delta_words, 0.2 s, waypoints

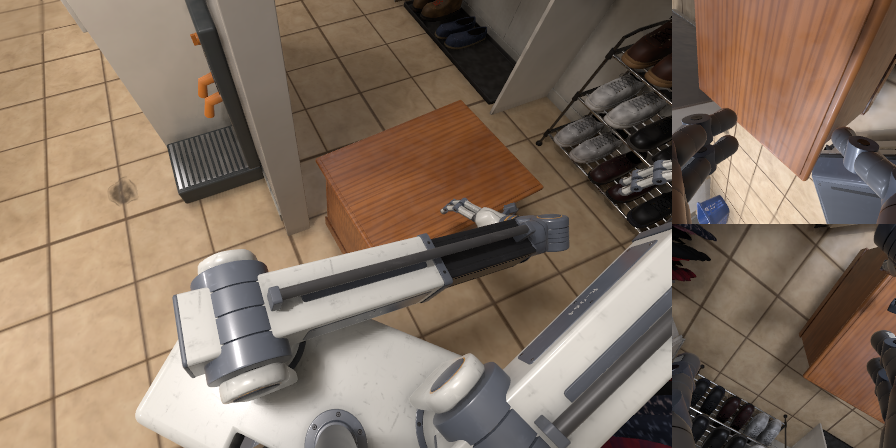R 593 504 305, 0 100 0, -90 0 44, 126, tips 0 -75 146, 12 74 147, -12 74 147. L 312 779 402, -45 75 48, 49 66 -58, 72, tips 0 46 146, 12 -44 147, -12 -44 147. Camera 1392, 0 89 46, 100 0 0

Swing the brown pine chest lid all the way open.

R right 0 L right 30 down 92 near 17 tipaway 8 cw 7 tipleft 8 close 18t500488499i500511499m500511499
